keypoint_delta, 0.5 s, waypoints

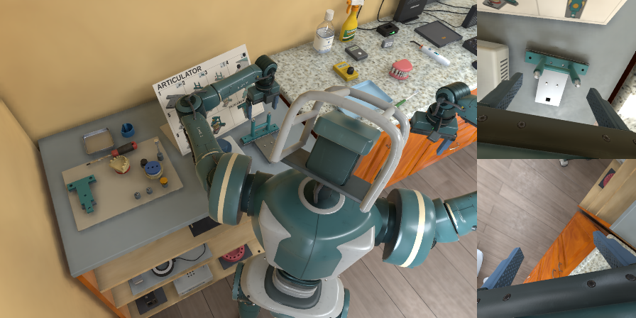R 556 831 673, 0 100 0, -97 0 25, 110. L 95 963 953, 0 100 0, 88 0 48, 101. Base. Camera 1119, 0 80 60, 100 -1 0

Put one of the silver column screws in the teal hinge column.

R500500500 L461494485459501486536500513 B500500500
